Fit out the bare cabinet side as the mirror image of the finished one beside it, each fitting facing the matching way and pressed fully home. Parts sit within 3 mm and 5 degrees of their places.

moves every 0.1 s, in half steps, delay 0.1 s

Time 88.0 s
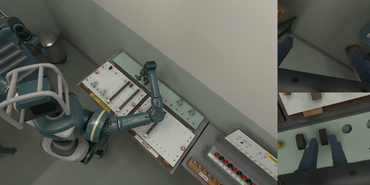C566 R535755383500600500425500567023e544714309 L355714409499600501406499534110e301670358

R503526501
R502524499
R500520500
R500514500
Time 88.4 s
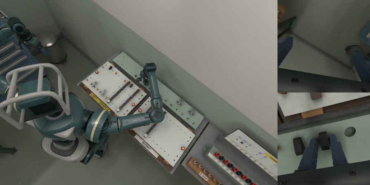C566 R536759383500600500426500567023e544715309 L355714409499600501406499534110e301670358

R500508500
hold
hold
R500500500500498500476
hold
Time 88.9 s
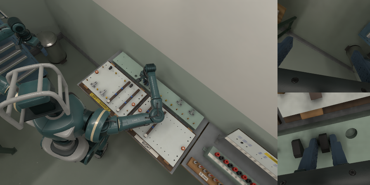C566 R536761383500600500425500567023e544716309 L355714409499600501406499534110e301670358

hold
hold
hold
hold
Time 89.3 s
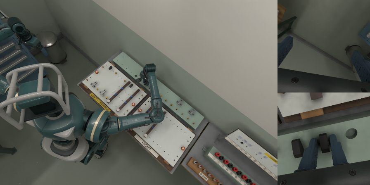C566 R536761383500600500425500566020e544716309 L355714409499600501406499534110e301670358

hold
R500500500
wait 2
R500478500
R503456491
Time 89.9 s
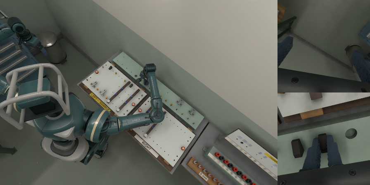C566 R536760383500600500425500566013e544716309 L355714409499600501406499534110e301670358

R519454460
R535468427
R545484406
R548496400
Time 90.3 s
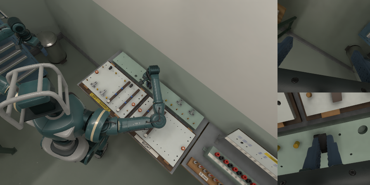C566 R542752369500600501425500566013e546713296 L355714409499600501406499534110e301670358

R548502400
R548502400498502501500
R549500398
R548500400
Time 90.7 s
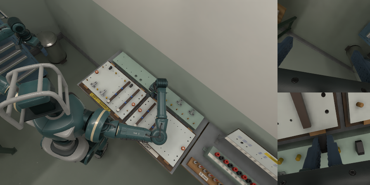C566 R552752350500600501425500567013e545712279 L355714409499600500406499534110e301670358

R544504405
R538508418
R526518446
R514524474
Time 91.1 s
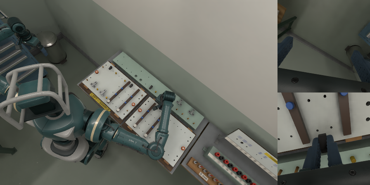C566 R561754330500600500425499567013e539709259 L355714409499600501406499534110e301670358

R504518492
hold
R500500500
hold
R500502500
R501514502
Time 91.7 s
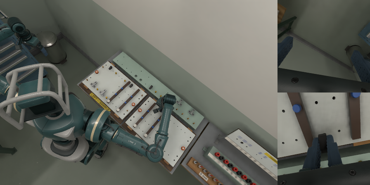C566 R562756329500600500425500567013e539709258 L355714409499600501406499534110e301670358

R501524504
R501522504
R501516502
R500512500
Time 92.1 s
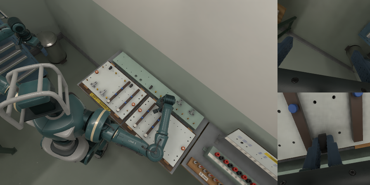C566 R562760330500600500426500567013e539709258 L355714409499600501406499534110e301670358

R500512500
R500510500
R500510500
R500510500
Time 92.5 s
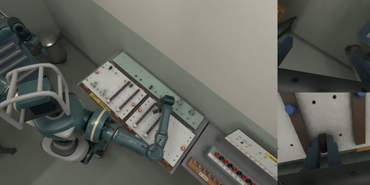C566 R562762330500600500426500567013e539709258 L355714409499600501406499534110e301670358

R500510500
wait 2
R500504500
R500498500
hold
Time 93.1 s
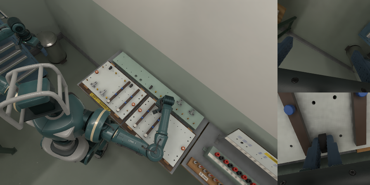C566 R562763330500600500426500567013e539709258 L355714409499600501406499534110e301670358

hold
R500498500500500500515
R500498500500500500508
hold
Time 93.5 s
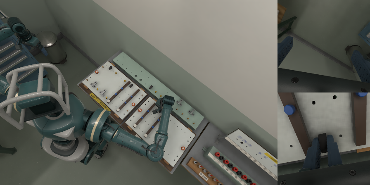C566 R562763330500600500426500567018e539709258 L355714409499600501406499534110e301670358

hold
R500496500
R500478500
R497460507
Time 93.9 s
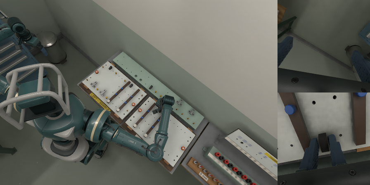C566 R562762330500600500426500567021e539709258 L355714409499600501406499534110e301670358

R486456536
R474464571
R467480593
R464496600
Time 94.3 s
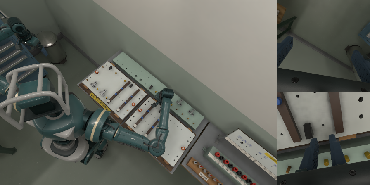C566 R558753340500600500425500567021e542710265 L355714409499600501406499534110e301670358

R462502604e519508596 Le501500502
R462502601
R466500596
R468504585
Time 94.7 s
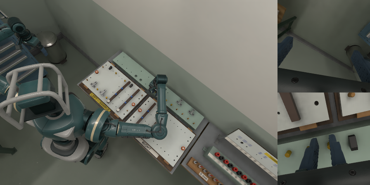C566 R550753362500600500426500567021e546712286 L355714409499600501406499534110e301670358

R475502563
R484500540
R494500519
hold
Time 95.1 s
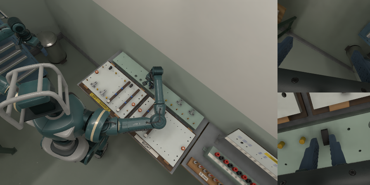C566 R545754374500600500426500567021e546713301 L355714409499600501406499534110e301670358

hold
R500500500
R500502500
R501510502
R501520502
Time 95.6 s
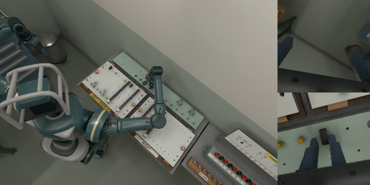C566 R545754374500600500425500567021e546713301 L355714409499600501406499534110e301670358

R500524500
R500524500
R500520500
R500516500
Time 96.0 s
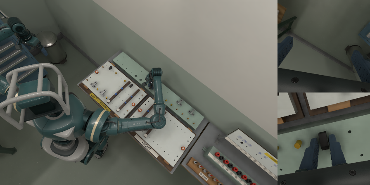C566 R545759375500600500426500567021e546714300 L355714409499600501406499534110e301670358

hold
hold
R500500500500500500479
hold
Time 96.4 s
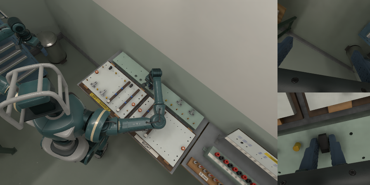C566 R545761375500600500425500567019e546715300 L355714409499600501406499534110e301670358

hold
hold
hold
hold
R500496500 L500498500
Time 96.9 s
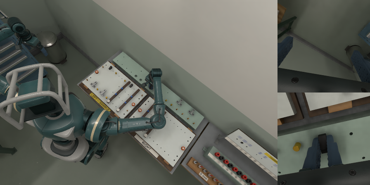C566 R545761375500600500426500567013e546715300 L355714409499600501406499534110e301670358

R500490500e500486500 L500492500e500490500
R500482500e500476500 L500482500e500480500
R500474500e500470500 L500472500e500472500
R500466500e500466500 L500464500e500464500
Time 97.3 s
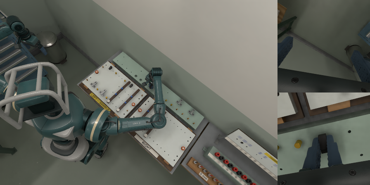C566 R545758375500600500425500567013e546712300 L355711409499600501406499534110e301668358

R500456500e500458500 L500456500e500458500
R500448500e501454502 L500448500e502454499
R500450500e501456502 L500452500e502454499
R500454500e500458500 L500454500e502456499
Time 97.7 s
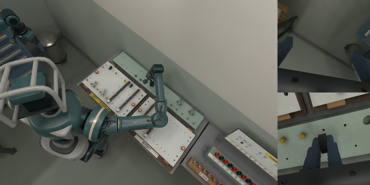C566 R545747375500600500426500567013e546704300 L355701409499600501406499534110e302659358

R500458500e500460500 L500458500e500458500
R500458500e500458500 L500458500e500458500
R500458500e500456500 L500458500e500458500
R500460500e500458500 L500460500e500460500
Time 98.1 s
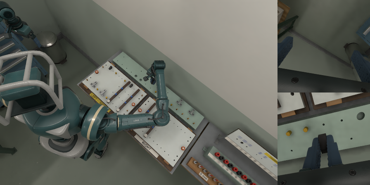C566 R545738375500600500425500567013e546695300 L355691409499600500406499534110e302650358

R500462500e500462500 L500462500e500460500
R500460500e500460500 L500460500e500460500
R500460500e500460500 L500460500e500460500
R500462500e500460500 L500462500e500460500
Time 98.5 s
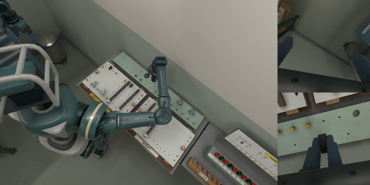C566 R545728375500600500426500567013e546683300 L355681409499600501406499534110e302639358

R500460500e500460500 L500460500e500460500
R500460500e500460500 L500460500e500460500
R500458500e500460500 L500458500e500460500
R500462500e500460500 L500462500e500460500
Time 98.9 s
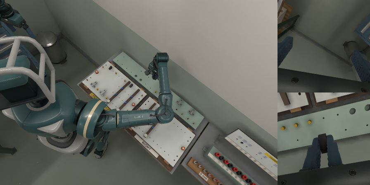C566 R545719375500600500426500567013e546675300 L355673409499600501406499534110e302630358

R500462500e500460500 L500462500e500460500
R500462500e500460500 L500462500e500460500
R500458500e500460500 L500458500e500460500
R500458500e500460500 L500458500e500460500
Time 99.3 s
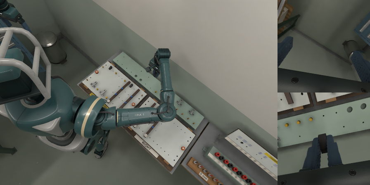C566 R545712375500600500425500567013e546668300 L355665409499600501406499534110e302624358

R500460500e500460500 L500460500e500460500
R500462500e500460500 L500462500e500460500
R500462500e500460500 L500462500e500460500
R500464500e500462500 L500464500e498462501
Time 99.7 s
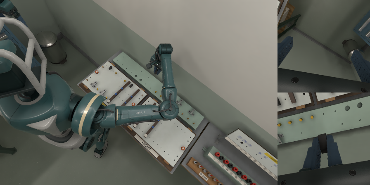C566 R545703375500600500425500567013e546659300 L355656409499600500406499534110e302615358

R500472500e499464498 L500472500e497466502
R500484500e500476500 L500484500e497478502
R500494500e500490500 L500494500
hold
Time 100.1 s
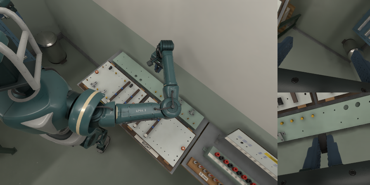C566 R545698375500600500426500567013e546652300 L355651409499600501406499534110e301608358

hold
hold
B499498500
B498495500
B497490499
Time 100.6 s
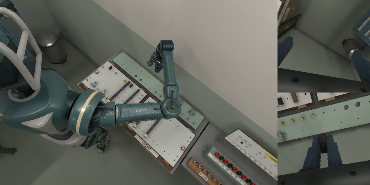C566 R545698374500600500426500567013e546652300 L355651409499600500406499534110e302608358

B495486499
B493482498
B492479498
B491475498
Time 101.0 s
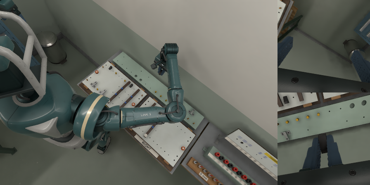C566 R552698368500600500426500567013e553652294 L362651404499600501406499535110e308608353

B490472498
B488470497
R502500499 B487468497
B487465497
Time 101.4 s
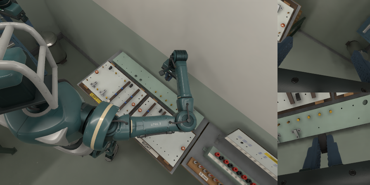C566 R562698360500600500426500568013e560652286 L372651396499600500406499535110e316608347

B487463497
B486463497
B485462496
B485462496
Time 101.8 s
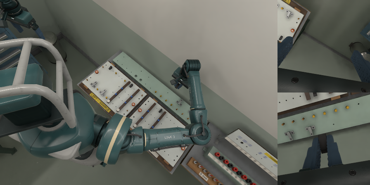C566 R577698345500600500427500568013e576652271 L388651384499600501407499536110e333608334

B486462497
B486463497
B486464497
B487466497
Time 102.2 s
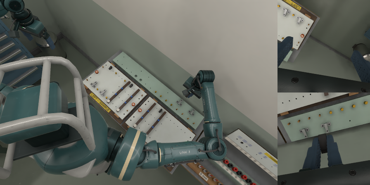C566 R591698332500600500428500569013e589652257 L402651373499600501407499537110e346608324

B488468497
B489470497
B490473497
B491476498
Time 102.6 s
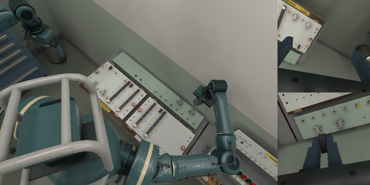C566 R600698323500600500428500570013e597652249 L412651365499600501407499538110e355608317

B492480498
B494483499
B495487499
B497491499
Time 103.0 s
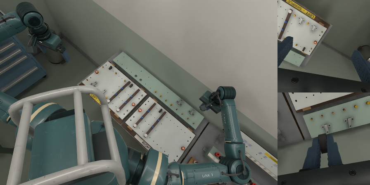C566 R607698316500600500429500570013e604652242 L419651359499600501408499538110e362608311

B498496499
hold
hold
hold
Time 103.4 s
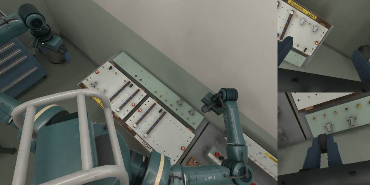C566 R609698314500600500429500570013e606652240 L420651357499600501408499539110e364608309

hold
hold
R497518492
R496540483
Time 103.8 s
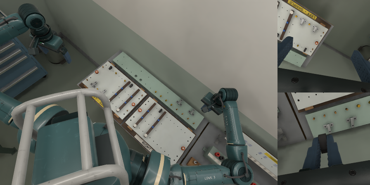C566 R608699314500600500429500570013e606652239 L420651358499600501408499539110e364608309

R496566473500498500500
R494584466
R493592461500498500500
R491594462500496500500
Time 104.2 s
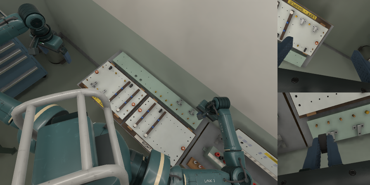C566 R607716307500600500428500569013e606656232 L420651357499600501408499539110e364608309

R491596462500496500500
R493596461500496500500
R493594461
R493592461500498500500
